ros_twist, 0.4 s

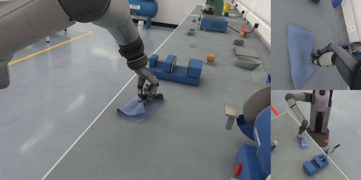R 497 -157 842, -25 -7 -97, 91 -35 -21, 0, tips 12 34 105, 21 41 105, 5 44 108, -8 36 47. Camera 161 -702 1197, 44 78 -45, 89 -45 8

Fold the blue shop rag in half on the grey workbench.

twist: {linear: {x: -0.009, y: 0.032, z: 0.022}, angular: {x: -0.01, y: -0.02, z: 0.04}}
gripper: {position: 0.000}
thumb: {thumb_x: 0.000, thumb_y: 0.000, thumb_z: 0.000}
index: {index_x: 0.000, index_y: 0.000, index_z: 0.000}
middle: {middle_x: 0.000, middle_y: 0.000, middle_z: 0.000}
ring: {ring_x: 0.000, ring_y: 0.000, ring_z: 0.000}
